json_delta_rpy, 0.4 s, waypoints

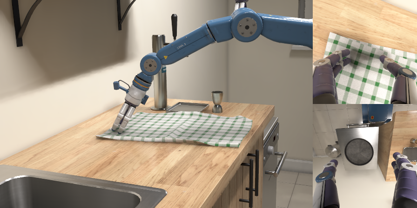R 533 -234 1226, 0 0 -100, 0 100 0, 126, tips 0 -75 146, 12 74 147, -12 74 147. L 780 470 933, 47 16 -87, 33 -94 1, 69, tips 0 44 145, 12 -43 147, -12 -42 146. Camera 76 1709 1340, 40 -88 -23, -91 -41 -4

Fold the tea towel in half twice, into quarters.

{"right": {"position": {"x": 0.5, "y": 0.3, "z": -0.1}}, "left": {"position": {"x": 4.3, "y": 18.1, "z": 0.0}, "rotation": {"roll": 1.2, "pitch": -2.8, "yaw": 0.2}, "grip": 0.56, "thumb": {"thumb_x": 0.0, "thumb_y": 0.4, "thumb_z": -0.1}, "index": {"index_x": 0.0, "index_y": -0.1, "index_z": 0.0}, "middle": {"middle_x": 0.0, "middle_y": -2.0, "middle_z": 0.0}}}
